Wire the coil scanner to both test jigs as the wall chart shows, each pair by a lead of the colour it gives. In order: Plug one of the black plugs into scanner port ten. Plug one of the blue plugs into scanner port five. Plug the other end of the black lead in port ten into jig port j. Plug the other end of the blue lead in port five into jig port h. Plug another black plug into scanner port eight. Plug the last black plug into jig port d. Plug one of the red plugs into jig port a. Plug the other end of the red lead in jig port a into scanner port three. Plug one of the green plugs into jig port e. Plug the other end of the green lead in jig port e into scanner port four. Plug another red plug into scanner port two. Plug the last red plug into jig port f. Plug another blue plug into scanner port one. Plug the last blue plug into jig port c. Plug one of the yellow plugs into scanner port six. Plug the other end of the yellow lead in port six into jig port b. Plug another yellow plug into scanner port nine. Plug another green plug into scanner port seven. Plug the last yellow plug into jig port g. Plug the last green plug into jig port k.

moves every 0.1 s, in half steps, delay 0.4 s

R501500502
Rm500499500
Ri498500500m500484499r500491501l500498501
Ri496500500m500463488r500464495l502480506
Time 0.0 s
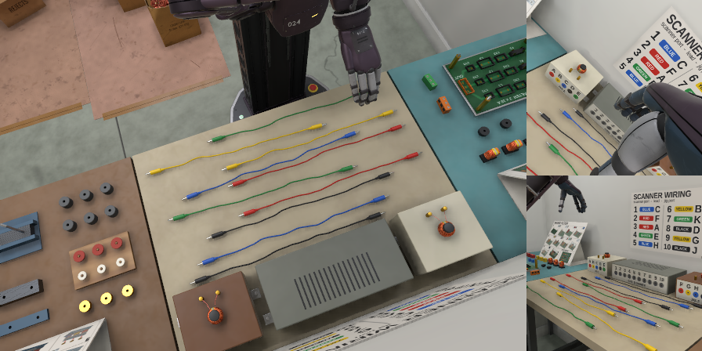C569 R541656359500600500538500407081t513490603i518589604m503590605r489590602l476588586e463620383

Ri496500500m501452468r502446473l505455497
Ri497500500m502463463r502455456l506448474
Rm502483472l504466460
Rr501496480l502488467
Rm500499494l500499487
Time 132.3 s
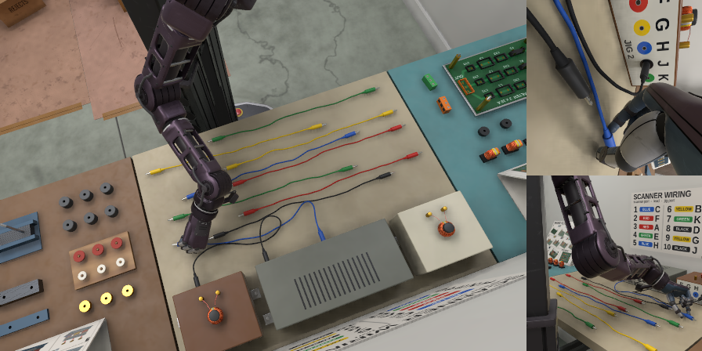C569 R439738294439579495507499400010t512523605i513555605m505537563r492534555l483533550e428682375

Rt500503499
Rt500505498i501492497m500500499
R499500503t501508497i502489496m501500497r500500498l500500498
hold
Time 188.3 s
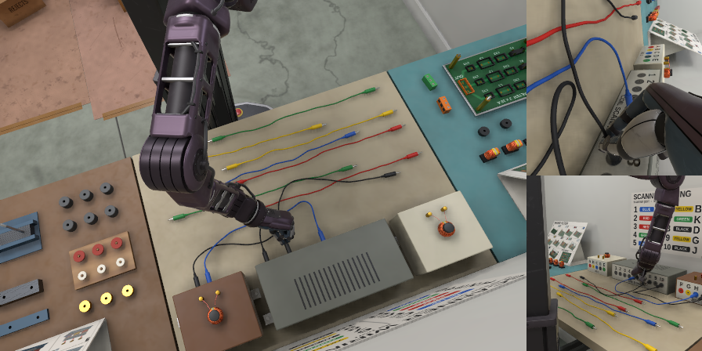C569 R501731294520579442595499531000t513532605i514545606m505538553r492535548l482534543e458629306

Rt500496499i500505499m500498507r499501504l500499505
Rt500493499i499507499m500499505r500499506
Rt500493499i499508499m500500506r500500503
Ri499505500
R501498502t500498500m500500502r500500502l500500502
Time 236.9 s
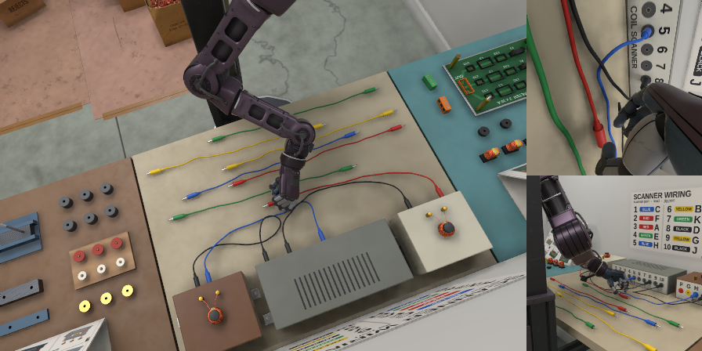C569 R496736321435572476534500406011t514523590i514556592m505537562r492534555l483533550e459676380

hold
R504500503
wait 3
R501502502
R501504502
R500508500
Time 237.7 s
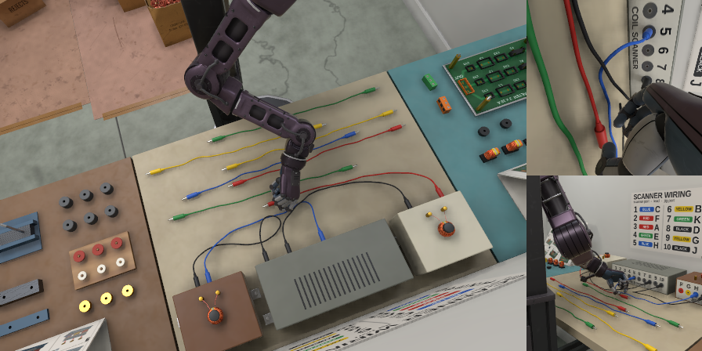C569 R496736321435572476534500406011t514523590i514556592m505537562r492534555l483533550e459676380

R500510500
R500510500500498500500
R501510502
R501506502
R503504501
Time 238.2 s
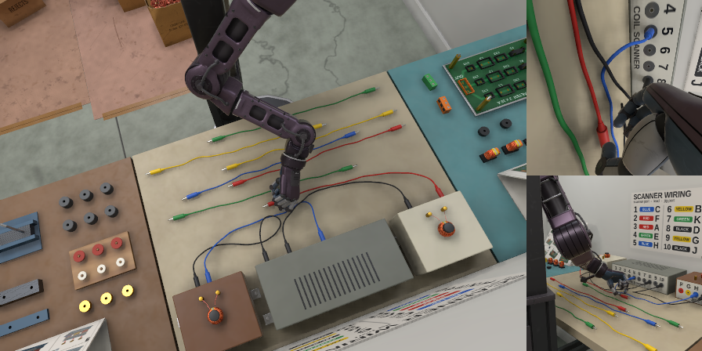C569 R496737321435572476534500406011t514523590i514556592m505537562r492534555l483533550e459676380

hold
hold
hold
R501500502
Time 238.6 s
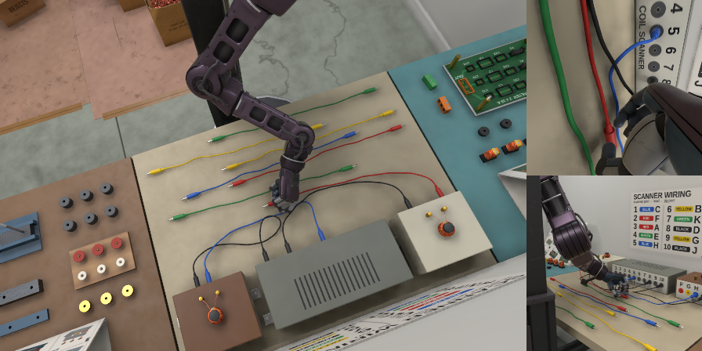C569 R496739321435572476535500406011t514523590i514556592m505537562r492534555l483533550e460677380

R501504502
R501506502
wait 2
R501502502i500499500
hold
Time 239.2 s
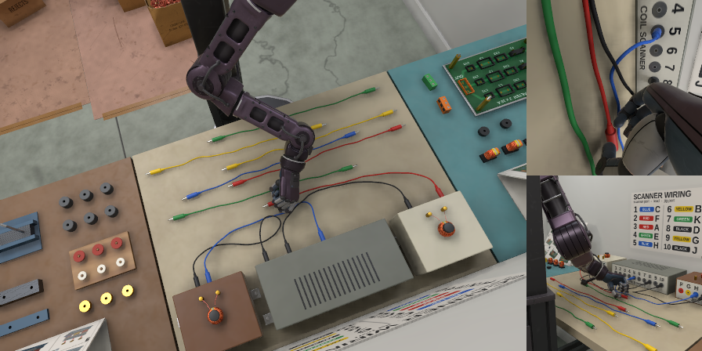C569 R496740321435572476535500406011t514523590i514556592m505537562r492534555l483533550e460677380

Rt501501500
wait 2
Rt501505500i501495500
R501500502
hold
Ri500495500
Ri500495500
Rt500496500i501495500
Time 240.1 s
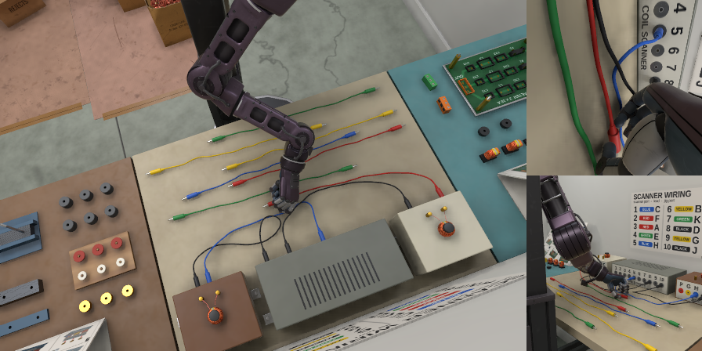C569 R496740320435572475535500406010t514524590i514556592m505537562r492534555l483533550e460677380

Ri501495500
Rt500499500i500498499
R500502504500500500500t500504499i500496498m500500498r500500499l500500499
Rt501507498i501495497m500500497r500500497l500500498
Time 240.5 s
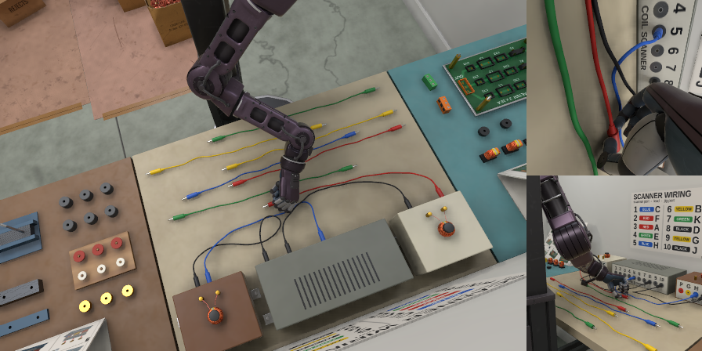C569 R496740320435572475535500406004t515528590i515551592m505537562r492534555l483533550e460677380

hold
R501498502m500500497l501500498
R501492502m500500497r500500498l501500498
R501486502i501495498r500500498
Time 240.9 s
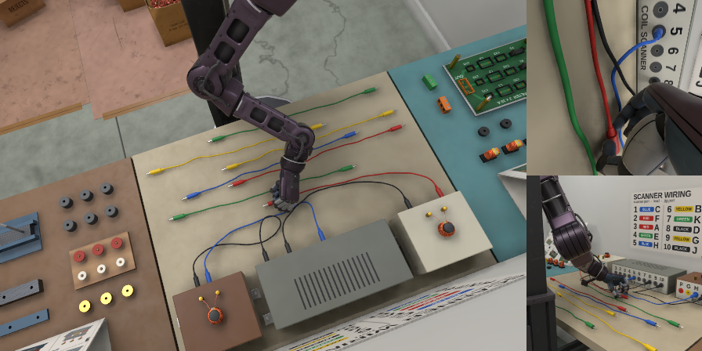C569 R496740320435572475535500406005t514526590i515549592m506537562r492534555l483533550e460677380

R504478503498494501500t500503499i501497499m500500497r500500498l500500498
R507472506498486501500t499502499i500498499r500500498
R509468509500476500500t500502499m500500499r500501499l500501499
R509468509500470500500l500501500
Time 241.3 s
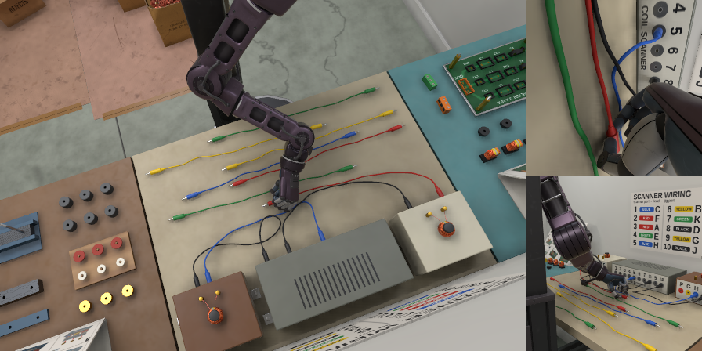C569 R496740320435572475535500406002t515527590i516548591m506537558r492534552l483533547e460677380

R511470508500466500500m500500501
R512472507500466500500
R516476506500466500500
R522482505500466500500
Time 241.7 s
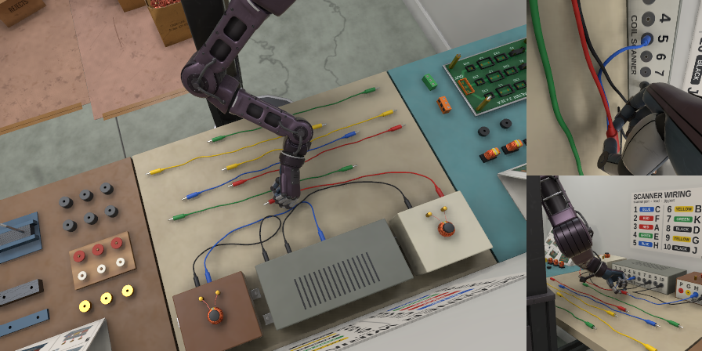C569 R497735321438572470543499410003t514527590i515548591m506537556r492534550l483533546e456674380

R528490502500466500500e485472474
R532496498500468500500
R534498497500466500500
R533498495500466500500
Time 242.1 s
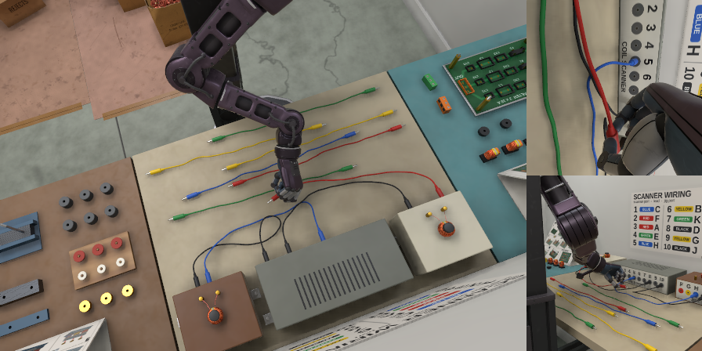C569 R499730322446572457562499421003t515527590i515548591m506537556r492535550l482534546e450667378

R534498497500466500500
R534498497500468500500
R536498496500466500500
R536498496500466500500
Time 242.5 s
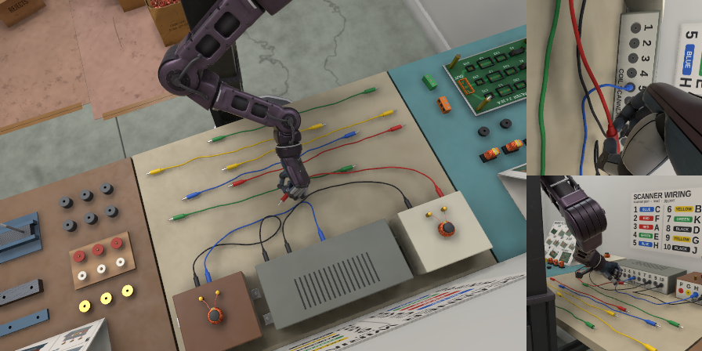C569 R505729321457572446578499437003t515527590i515548591m506537556r492535550l482534546e448662373

R534500497500466500500e504478463
R534500497500466500500
R536500496500466500500
R535498495500466500500
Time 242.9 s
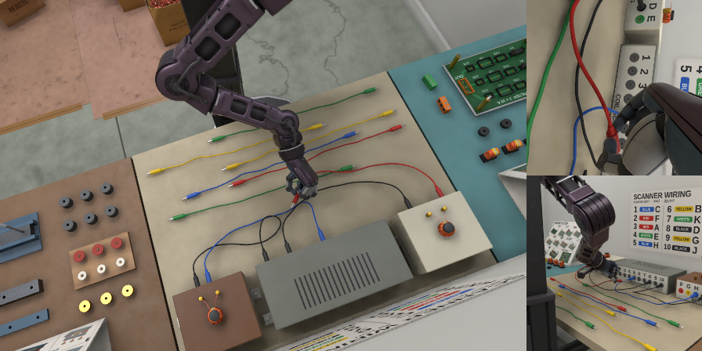C569 R512728320470572438590500456003t515527590i515548591m506537556r492535550l482534546e448659368

R535498495502466499500
R533498495502466499500
R534500493500468500500
R533502491500468500500
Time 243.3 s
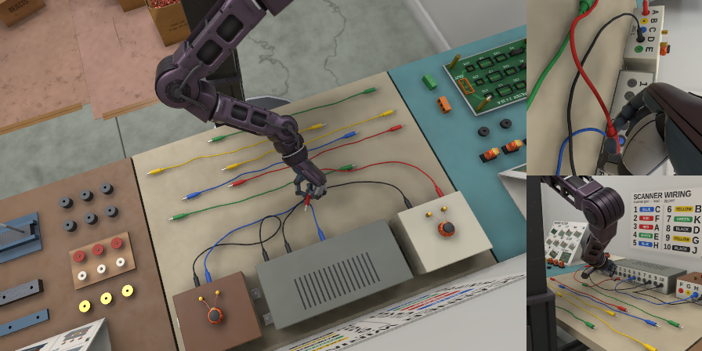C569 R518728319484572432597500478003t515527590i515548591m506537556r492535550l482534546e449655361

R536506483499466498500
R536512478499466498500
R533516476500470500500
R528516476500474500500
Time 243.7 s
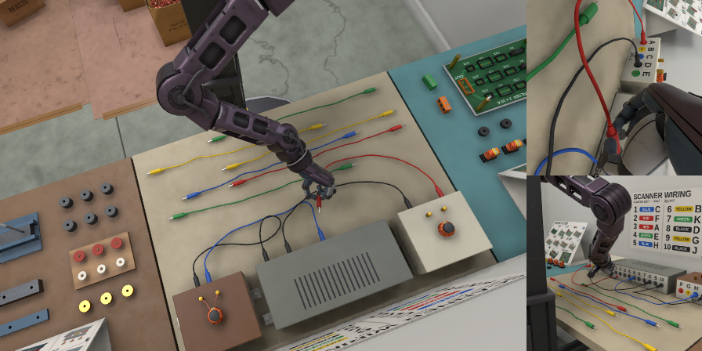C569 R525728318500572431600500500003t515527590i515548591m506537556r492535550l482534546e451652355

R524514475500480500500
R518512478500486500500
R514506482500492500500
R507502488
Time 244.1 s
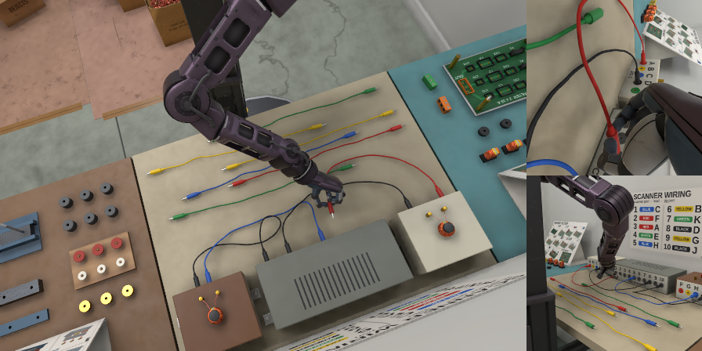C569 R532731314515572432598499521003t515527590i515548591m506537556r492535550l482534546e455654351

R506500493
hold
hold
R501500502
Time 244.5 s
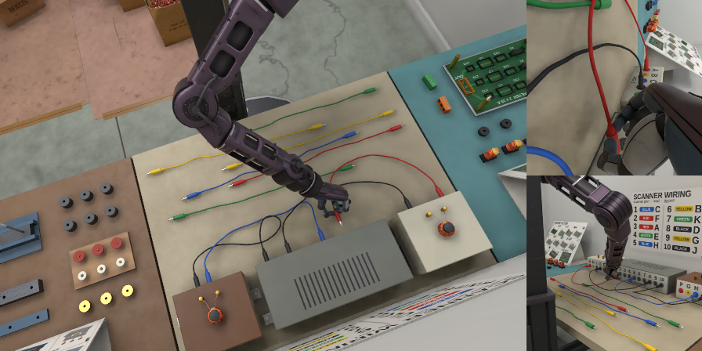C569 R536733310523572434595499532003t515527590i515548591m506537556r492535550l482534546e458657350

hold
hold
hold
R503498501500498500500
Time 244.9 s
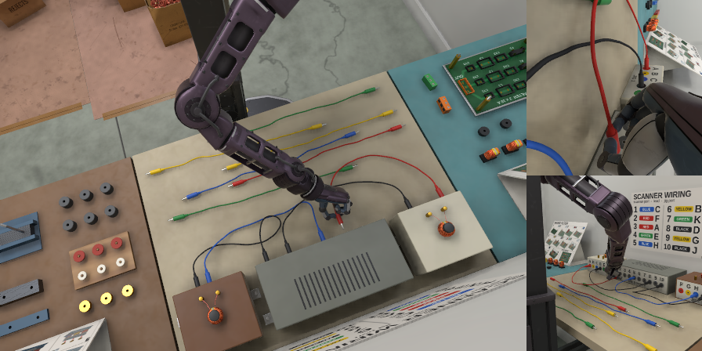C569 R536733308523572435595499532003t515527590i515548591m506537556r492535550l482534546e459658350

R503498496500496500500
R504498494
R504498494
R505498496500498500500
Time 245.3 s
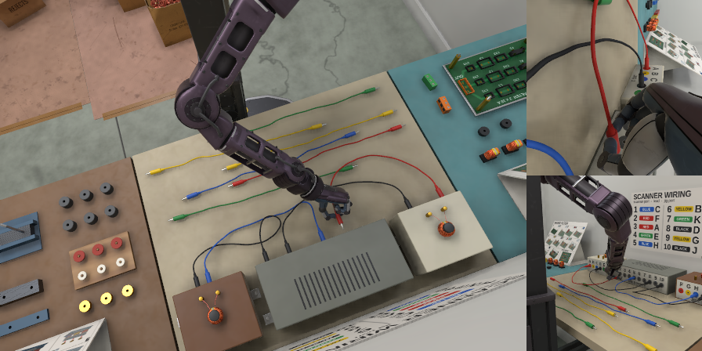C569 R536733308523572435595499532003t515527590i515548591m506537556r492535550l482534546e459658350

R503500496
R503500496
R503500496
R505498496
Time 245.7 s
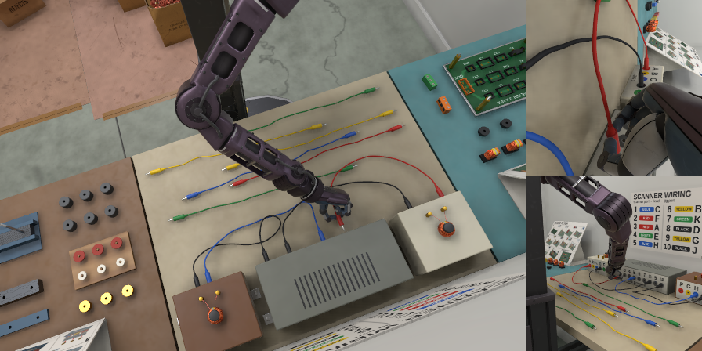C569 R537733307524572435594499534003t515527590i515548591m506537556r492535550l482534546e459658350

R503498496
R503498496
R503498496
R505498496
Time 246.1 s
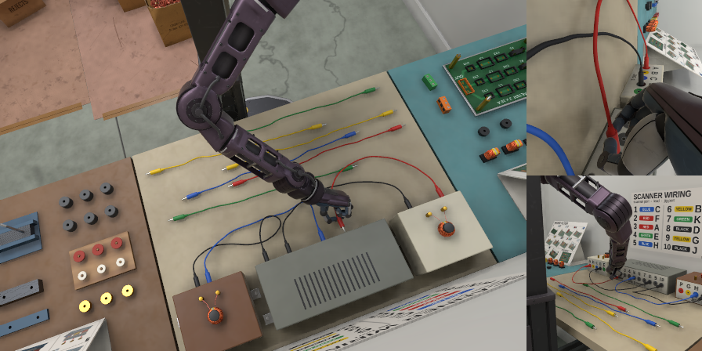C569 R537733306525572435594499534003t515527590i515548591m506537556r492535550l482534546e460658350

R505498496
R505500496
R503500496
hold
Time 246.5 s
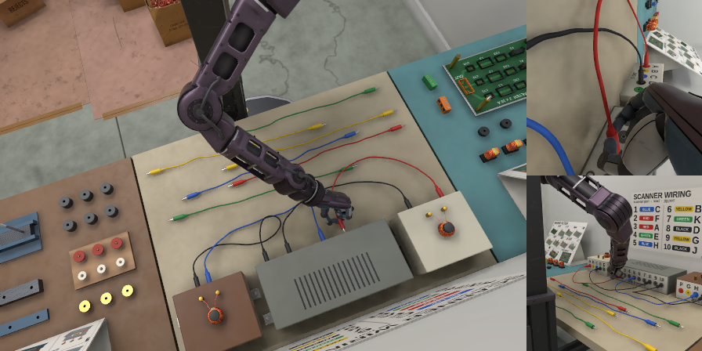C569 R537733305525572435594499534003t515527590i515548591m506537556r492535550l482534546e460658349

R502498499
hold
hold
hold
